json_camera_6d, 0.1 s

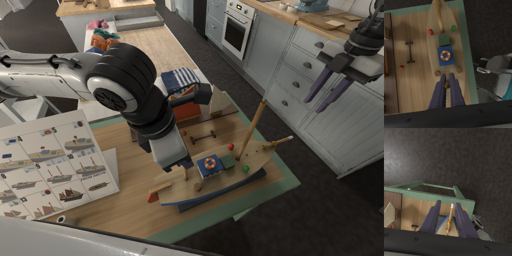R 382 -75 492, -1 63 78, 37 72 -58, 36. L -13 82 394, 26 54 80, 37 71 -60, 9. Base. Head 9 51. Camera 572, 0 -63 -77
{"right": {"position": [0.382, -0.075, 0.492], "rotation": [0.927, -0.287, 0.240, 0.374, 0.724, -0.580], "gripper": 0.036}, "left": {"position": [-0.013, 0.082, 0.394], "rotation": [0.894, -0.447, 0.011, 0.365, 0.715, -0.597], "gripper": 0.009}, "base": [0.000, 0.000, 0.000], "head": [0.164, 0.885]}

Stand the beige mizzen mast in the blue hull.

{"right": {"position": [0.382, -0.075, 0.492], "rotation": [0.927, -0.286, 0.240, 0.374, 0.724, -0.580], "gripper": 0.036}, "left": {"position": [-0.013, 0.083, 0.396], "rotation": [0.894, -0.448, 0.011, 0.366, 0.714, -0.597], "gripper": 0.007}, "base": [0.000, 0.000, 0.000], "head": [0.164, 0.885]}
